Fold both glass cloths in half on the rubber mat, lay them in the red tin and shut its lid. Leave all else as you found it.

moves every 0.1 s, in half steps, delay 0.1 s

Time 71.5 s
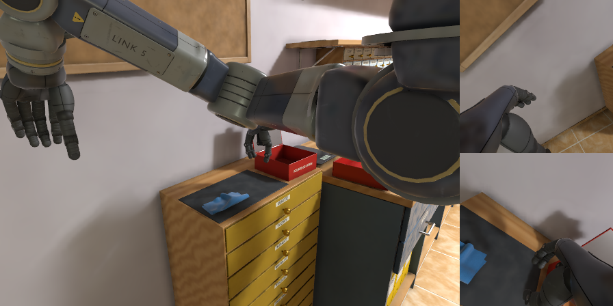C520 R519577452501600500436501577045t515517624i523577625m506577625r490541566l478539559e602568423 L432531354500600500570500428096t515512623i521394624m504394625r487393622l472396602e505517365

R430516421501500502500
R430522421e450492484
R431526422e450490484
R432530424
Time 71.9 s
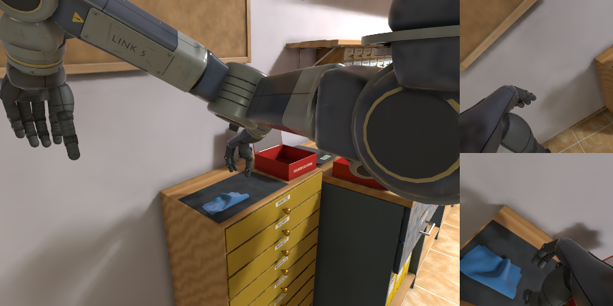C520 R503581434500600500436500577045t515517624i523577625m506577625r490541566l478539559e591567419 L432531354500600500570500428096t515512623i521394624m504394625r487393622l472396602e505517365

R435532427
R446528438
R462520454
R481510474
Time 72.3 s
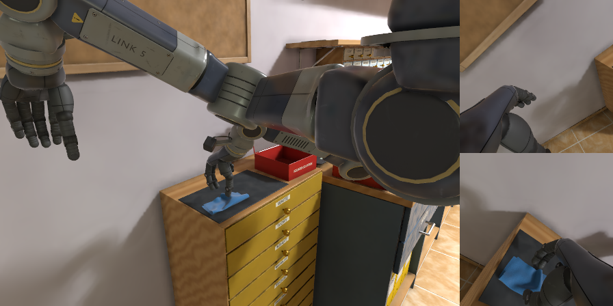C520 R490588420501600500436500577045t515517624i523577625m506577625r490541566l478539559e580566414 L432531354500600500570500428096t515512623i521394624m504394625r487393622l472396602e505517365

hold
R503498500
hold
hold
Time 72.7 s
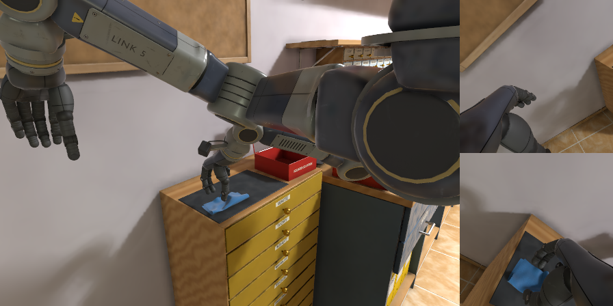C520 R488589418500600500436500577045t515517624i523577625m506577625r490541566l478539559e578565412 L432531354500600500570500428096t515512623i521394624m504394625r487393622l472396602e505517365

hold
R503516497500498500500
R503534497500496500500
R504538499500496500500
R506534498
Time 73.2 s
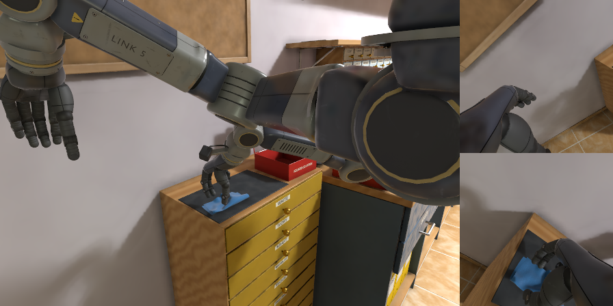C520 R488593418500600500435500576045t515517624i523577625m506577625r490541566l478539559e580568411 L432531354500600500570500428096t515512623i521394624m504394625r487393622l472396602e505517365

R503526497
R502518499t500502500i500498500m500498500
R501508502t500505500i500499500
R501504502t500503500i500498500m500497500
